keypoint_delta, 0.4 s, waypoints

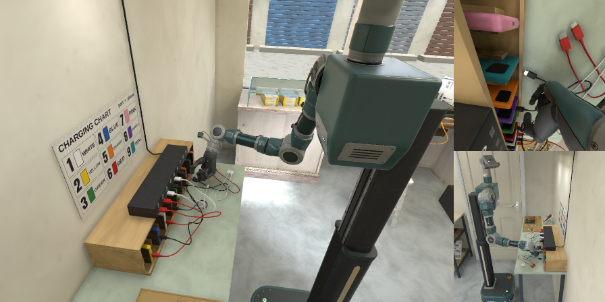R -125 664 829, -62 19 -76, 20 98 7, 8, tips 18 31 107, 18 64 108, 7 43 74, -10 40 66, -21 39 59. Base. Camera 731, 2 54 84, 100 -3 0

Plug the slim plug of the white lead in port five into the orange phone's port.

R523451509509588525508573543t500500500i500499500m500500501r500500500l500500500 B500500500
